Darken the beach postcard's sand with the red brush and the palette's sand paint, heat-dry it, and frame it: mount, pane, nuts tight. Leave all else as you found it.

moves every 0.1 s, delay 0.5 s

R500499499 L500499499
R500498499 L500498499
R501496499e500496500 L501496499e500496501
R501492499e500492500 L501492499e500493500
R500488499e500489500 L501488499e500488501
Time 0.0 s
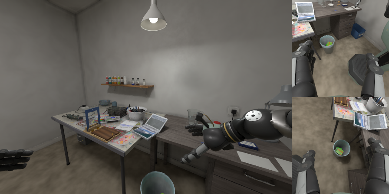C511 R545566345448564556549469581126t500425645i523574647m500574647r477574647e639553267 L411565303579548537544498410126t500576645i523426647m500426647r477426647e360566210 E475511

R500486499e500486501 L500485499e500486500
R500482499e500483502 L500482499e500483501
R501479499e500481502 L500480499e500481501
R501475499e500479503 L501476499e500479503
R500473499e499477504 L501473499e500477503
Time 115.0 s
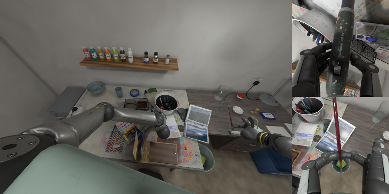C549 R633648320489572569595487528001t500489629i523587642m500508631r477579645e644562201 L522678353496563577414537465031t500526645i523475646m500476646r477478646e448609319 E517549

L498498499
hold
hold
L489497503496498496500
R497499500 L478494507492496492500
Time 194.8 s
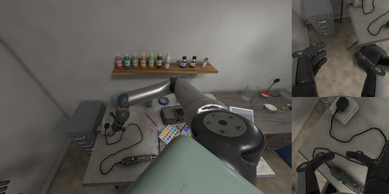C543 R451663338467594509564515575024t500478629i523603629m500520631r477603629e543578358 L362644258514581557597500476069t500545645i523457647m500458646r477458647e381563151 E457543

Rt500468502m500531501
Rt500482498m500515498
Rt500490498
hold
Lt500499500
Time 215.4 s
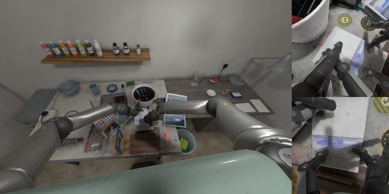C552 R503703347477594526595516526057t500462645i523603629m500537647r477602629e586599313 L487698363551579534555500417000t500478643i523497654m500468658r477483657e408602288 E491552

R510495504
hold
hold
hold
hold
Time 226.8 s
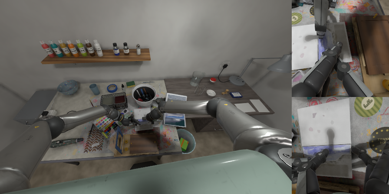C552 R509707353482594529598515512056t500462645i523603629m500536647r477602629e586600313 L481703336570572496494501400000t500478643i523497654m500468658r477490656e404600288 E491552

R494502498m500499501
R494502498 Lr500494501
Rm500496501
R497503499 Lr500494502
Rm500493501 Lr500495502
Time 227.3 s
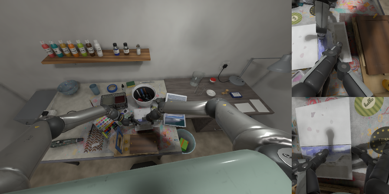C552 R508709353483594530598514512058t500462645i523603629m500538646r477602629e584601314 L481703337570572496494501400000t500478643i523497654m500468658r477490656e404600288 E491552

Rm500492501
Lr500493501
Rm500491500 Lr500493501
Rm500490500 Lr500493501
R497502498
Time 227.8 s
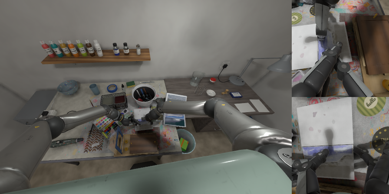C552 R507708353483594530598514511060t500462645i523603629m500540646r477602629e583601314 L481703337570572496494501400000t500478643i523497654m500468658r477490656e404600289 E491552

R497501498m500490500
R497500498m500490500
R497499498m500489500 Lr500492501
R497498498
R497497499 Lr500491501
R497497499m500490499
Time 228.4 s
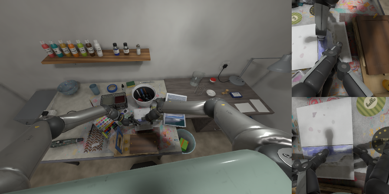C552 R507708353483594530598514511059t500462645i523603629m500539647r477602629e583601314 L481703337570572496494501400000t500478643i523497654m500468658r477492656e404600288 E491552

R497497498 Lr500490501
Lr500490501
Rm500493499 L500502498r500490501
Rm500494499 Lr500489501
Lr500489500
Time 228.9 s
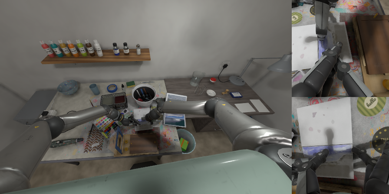C552 R507707353483594529598515511055t500462645i523603629m500535647r477602629e584601313 L481703336570572496494501400000t500478643i523497654m500468658r477492656e404600288 E491552

Rm500495499
R497500499 Lr500489500
R496500499 Lr500489500
R495499498m500495499 Lr500492500
R495499498m500495499 Lr500493501
R495498498 Lr500495502
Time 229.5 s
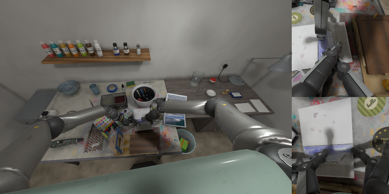C552 R507707352482594529598515512054t500462645i523603629m500534647r477602629e584601313 L481703336569572497494501400000t500478643i523497654m500468658r477491656e404600288 E491552

R497496498
R497495499 Lr500496502
R497495499m500492498 Lr500496502
R497495499500500501500
R497494499499500502500 Lr500497502
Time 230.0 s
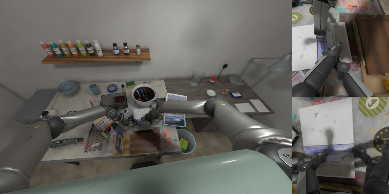C552 R506707352482594529598515512057t500462645i523603629m500537647r477602629e583601314 L481703336569572496494501400000t500478643i523497654m500468658r477487653e404600288 E491552

R497495499
R497496499m500491499
R497497499500500501500 Lr500495501
Rm500490499 Lr500497501
Rm500495500
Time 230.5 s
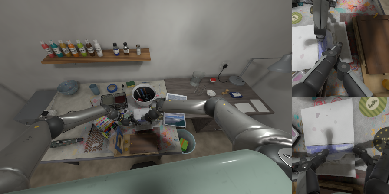C552 R506705352482594529598515512058t500462645i523603629m500538646r477602629e584600314 L481703336569572497494501400000t500478643i523497654m500468658r477488655e404600288 E491552

Rm500504501 Lr500498501
hold
R504499497500498500500t500498500m500507501
R508498494500496499500t500500499m500503500 L500502498r500496501
R509499493501496499500t500498500m500504500 L496496497r500498500e498495503
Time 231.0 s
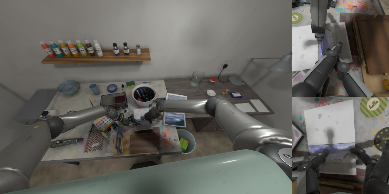C552 R505704352481594529598517511051t500462645i523603629m500531646r477602629e584600314 L481703336569572497494501400000t500478643i523497654m500468658r477489656e404600288 E491552

R509501494501496499500t500501500m500501500 L491489497
R506504496m500499500 L487480499
R504506499t500501500m500499500 L485476501499498501500r500502500
R502507499 L490481514499492502500
R500507499 L498490528500486504500
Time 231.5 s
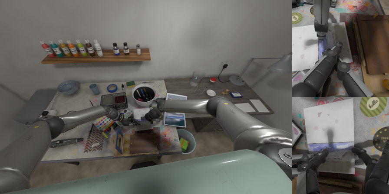C552 R507704351480594528598516515057t500462645i523603629m500536647r477602629e587599313 L481703336569572496494501400000t500478643i523497654m500468658r477489656e403599288 E491552

R500507499 L503496538500483506500r500502499
R500506499 L506499542499482507500
R500504499 L510504541499483506500e527503516
R500505499 L514508540500485505500
L516511538500488504500
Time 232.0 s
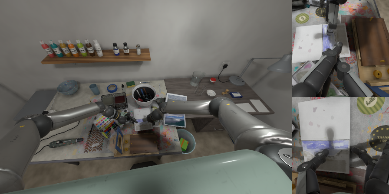C552 R509707350480594528597515518057t500462645i523603629m500536647r477602629e588600313 L475695340568574501502500400000t500478643i523497654m500468658r477489656e397594287 E491552

L516512533499490503500
Rm500501502 L510512520500494502500
L504511505
L500512498
Rm500503503 L500511497
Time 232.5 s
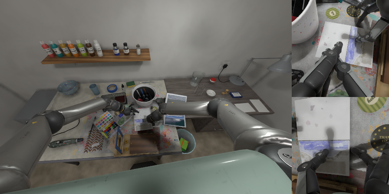C552 R509709350481594528597514518056t500462645i523603629m500535645r477602629e587600313 L480697363557580519532500405000t500478643i523497654m500468658r477491655e412597295 E491552

L500509498
L500507498
R499505499
Rm500503502
hold
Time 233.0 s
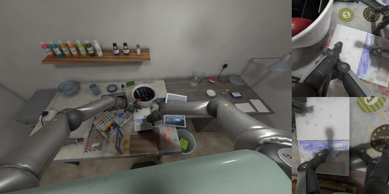C552 R509709350481594529597514518055t500462645i523603629m500535646r477602629e586600313 L483704370554582522539500408000t500478643i523497654m500468658r477491655e423600296 E491552

Lr500498501
L500505497499500500500
R498505499 Lr500497501
R496505499 Lr500496501
R494504498
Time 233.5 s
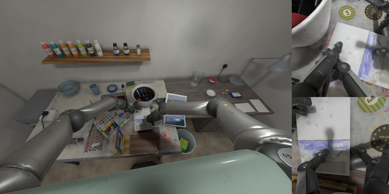C551 R509709350482594529597514518056t500462645i523603629m500536647r477602629e586600314 L483705371553581523539501408000t500478643i523497654m500468658r477493655e423601297 E491552

R493504498
R492504498m500498501 Lr500495501
R492503498
R491503498m500493501
R491502498m500491500 Lr500494501
R493501497m500488500 Lr500493501
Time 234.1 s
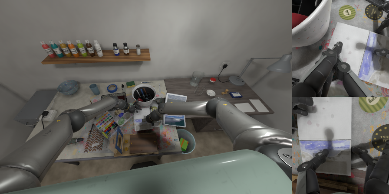C551 R508708350482594529598513518061t500462645i523603629m500541647r477602629e584601314 L483705371553582523539501408000t500478643i523497654m500468658r477493655e423601297 E491552

R494499497m500485500 Lr500492501
R495497498m500483499
R495495499m500482499 Lr500492502
R496494499m500482498 Lr500492502
R496495499m500484498
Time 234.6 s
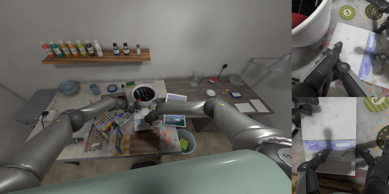C552 R505708350482594529598513517066t500462645i523603629m500546647r477602629e582601314 L483705371553582523539501408000t500478643i523497654m500468658r477493655e423601297 E491552

R496493500500500502500
R496493500m500485497 Lr500492502
R496494500500499502500
hold
R496497500500500502500
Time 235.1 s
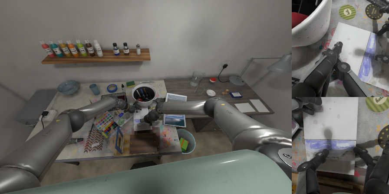C552 R504707349481594528597514518059t500462645i523603629m500539648r477602629e583601314 L483705371553582523539501408000t500478643i523497654m500468658r477493654e423600296 E491552

Lr500493502
Rm500490498 Lr500495502
R496499500 Lr500494502
Rm500491499 Lr500493501
Lr500495501
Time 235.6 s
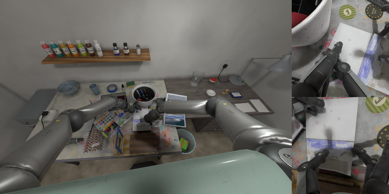C552 R504705349480594528597516518055t500462645i523603629m500534646r477602629e585600314 L483705371552582523539501408000t500478643i523497654m500468658r477491655e423601297 E491552

R496497500499500502500m500492499 Lr500492501
R496495500499500504500
R496493500499499507500m500493499
R496492499499499509500 Lr500491501
R496491500499500511500
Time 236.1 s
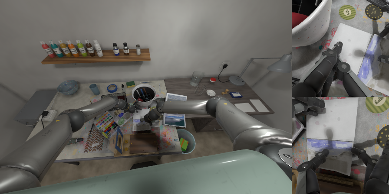C552 R504704349479594528597516517054t500462645i523603629m500534646r477602629e585600314 L483705371553582523539501408000t500478643i523497654m500468658r477492656e423601297 E491552

R496492500498500512500m500492499 Lr500490501
R497492500498500512500 Lr500490501
R496491499498499513500 Lr500490501
R496492499498499512500m500493500 Lr500489501
R499493500498500511500m500504501 Lr500489500
